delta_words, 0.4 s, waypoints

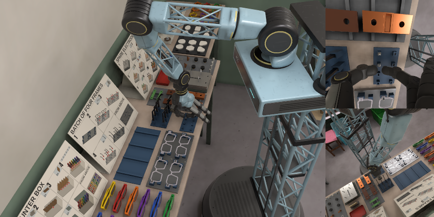R 33 1358 1289, 10 99 -3, 95 -10 -29, 9, tips 0 -17 158, 30 122 159, 0 15 160, -30 124 157. Camera 1390, -5 71 71, 100 7 0

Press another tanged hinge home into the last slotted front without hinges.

R down 7 away 1 open 1t500500499i500502498m500500500r500500501
